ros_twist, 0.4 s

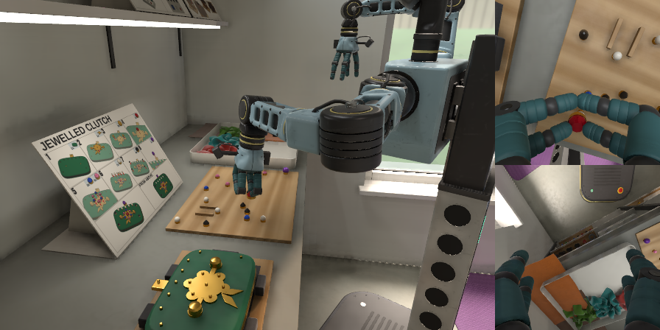R 365 -248 327, 0 0 -100, 0 100 0, 112, tips 19 -66 131, 19 66 131, -19 66 131, -19 -66 131. L 321 402 90, 9 10 -99, 74 -67 0, 0, tips 19 6 108, 19 -7 108, -19 -13 110, -19 13 109. Base. Camera -167 1001 476, 58 -73 -36, -78 -62 0

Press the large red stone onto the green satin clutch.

right_twist: {linear: {x: 0.000, y: 0.000, z: 0.000}, angular: {x: 0.00, y: 0.00, z: 0.00}}
right_gripper: {position: 0.112}
right_thumb: {thumb_x: 0.000, thumb_y: 0.000, thumb_z: 0.000}
right_index: {index_x: 0.000, index_y: 0.000, index_z: 0.000}
right_middle: {middle_x: 0.000, middle_y: 0.000, middle_z: 0.000}
right_ring: {ring_x: 0.000, ring_y: 0.000, ring_z: 0.000}
left_twist: {linear: {x: -0.058, y: 0.156, z: 0.013}, angular: {x: 0.01, y: -0.01, z: 0.10}}
left_gripper: {position: 0.000}
left_thumb: {thumb_x: 0.000, thumb_y: 0.000, thumb_z: 0.000}
left_index: {index_x: 0.000, index_y: 0.000, index_z: 0.000}
left_middle: {middle_x: 0.000, middle_y: 0.000, middle_z: 0.000}
left_ring: {ring_x: 0.000, ring_y: 0.000, ring_z: 0.000}
cmd_vel: {linear: {x: 0.000, y: 0.000}, angular: {z: 0.000}}
